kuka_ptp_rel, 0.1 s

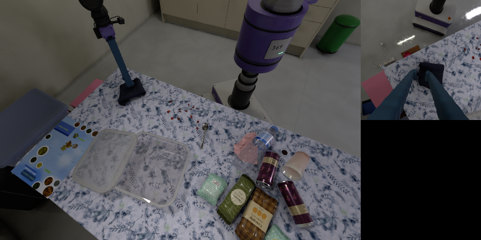R joints 92 59 76 4 46 -17, 22 -848 46, 5 0 -100, 98 20 5, 41. Torso joints 205. Camera 794 -712 720, -52 10 -85, 27 96 -5

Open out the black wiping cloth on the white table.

PTP_REL {A1 0.00, A2 0.19, A3 -0.06, A4 0.01, A5 -0.11, A6 -0.02}
